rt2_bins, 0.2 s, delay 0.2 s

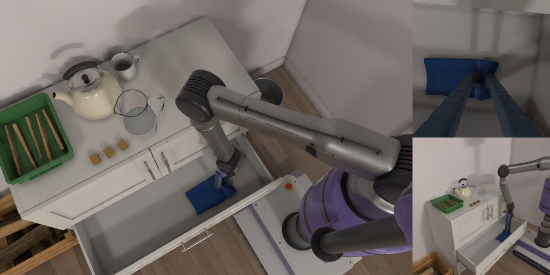R 400 237 340, 0 0 -100, -4 -100 0, 26. Camera 94 528 2021, 32 -19 -93, -50 -87 1

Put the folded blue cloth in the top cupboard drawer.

0 128 125 128 128 128 128 198
